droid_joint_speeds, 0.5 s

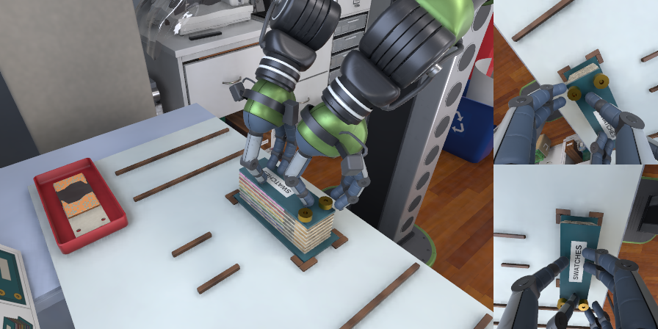R joints -46 15 60 -33 -45 -127, 463 118 100, 0 0 -100, -98 -18 0, 20, tips 0 -19 146, 12 18 147, -12 18 146. L joints 6 -9 87 32 -51 126, 438 216 95, -2 1 -100, 83 -56 -2, 28, tips 0 23 145, 12 -22 146, -12 -22 147. Torso joints 815. Base. Camera 749 465 446, -46 -66 -60, -81 59 -3

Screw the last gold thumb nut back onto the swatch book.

[0.00, 0.00, 0.00, 0.00, 0.00, 0.00, 0.84, 0.000, 0.000, 0.000, 0.000, 0.000, 0.000, 0.000, 0.000, 0.000, 0.09, 0.07, -0.05, 0.22, -0.44, -0.71, 0.78, 0.000, -0.002, 0.000, 0.000, 0.000, 0.000, 0.000, 0.000, 0.000, 0.000, 0.000, 0.000, 0.000]
